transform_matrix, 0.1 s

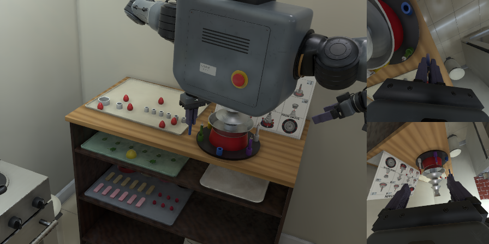R 376 -182 269, 7 76 -64, -100 9 0, 94. L 228 277 127, 0 0 -100, -91 41 0, 11. Base. Camera -896 -429 861, 73 48 -49, 58 -81 7
right matrix: -0.053 -0.996 0.070 0.376 -0.641 0.088 0.763 -0.182 -0.766 -0.005 -0.643 0.269; gripper: 0.094
left matrix: -0.406 -0.914 0.000 0.228 -0.914 0.406 0.001 0.277 0.000 0.001 -1.000 0.127; gripper: 0.011
base: 0.000 0.000 0.000

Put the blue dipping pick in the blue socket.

left matrix: -0.529 -0.848 0.001 0.222 -0.848 0.529 0.001 0.249 -0.001 0.000 -1.000 0.126; gripper: 0.000
